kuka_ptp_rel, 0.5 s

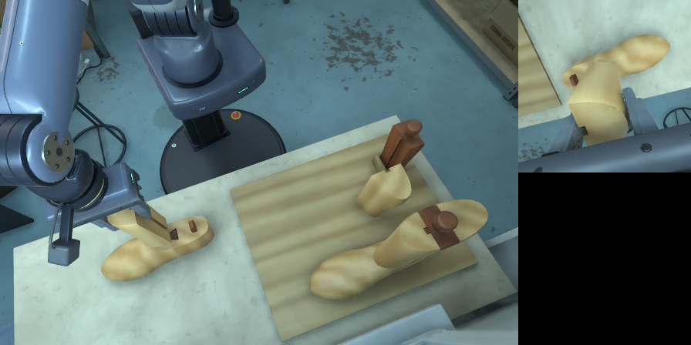R joints 33 31 75 2 75 -24, 464 -250 219, 0 4 -100, -16 -99 -4, 45. Torso joints 505. Base. Camera 726 -116 708, -41 16 -90, 48 87 -7

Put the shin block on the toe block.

PTP_REL {A1 0.00, A2 0.58, A3 0.36, A4 0.01, A5 -0.95, A6 -0.04}
GRIP(34.9)
